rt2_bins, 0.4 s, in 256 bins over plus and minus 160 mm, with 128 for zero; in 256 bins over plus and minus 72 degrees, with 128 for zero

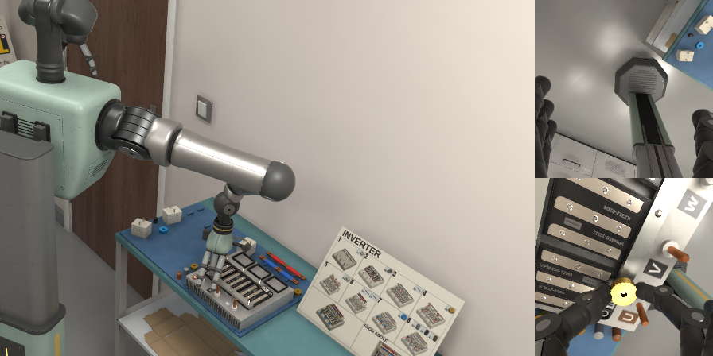R 267 -407 88, -11 -1 -99, -99 -5 11, 18, tips 0 -19 144, 23 86 142, 0 17 146, -23 85 142. L 438 209 547, 0 0 -100, 0 -100 0, 126, tips 0 76 145, 23 -74 147, 0 -74 147, -23 -74 147. Base. Camera -1084 -878 1239, 84 22 -49, 33 -93 14

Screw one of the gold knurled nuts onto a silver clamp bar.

0 128 128 128 128 128 45 249 128 127 129 128 124 130 128 129 129 128 126 129 128 128 128 128 128 128 0 128 128 128 128 128 128 128 128 128 128 128 128 128 128 128
